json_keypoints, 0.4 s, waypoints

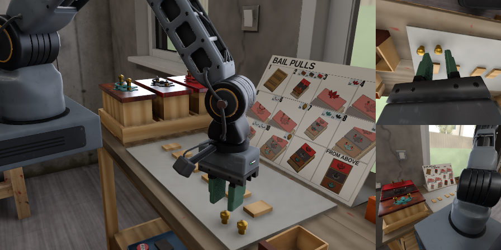R 284 -423 61, 0 0 -100, -22 97 0, 28. Base. Camera -81 -795 376, 56 76 -32, 80 -60 0
{"arm": {"points": [283.5, -423.2, 181.4, 289.1, -446.2, 61.3, 278.4, -399.1, 61.5]}, "base": [0.0, 0.0, 0.000]}

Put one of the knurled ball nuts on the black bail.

{"arm": {"points": [281.2, -424.6, 148.9, 286.8, -447.8, 28.9, 276.1, -400.7, 29.0]}}
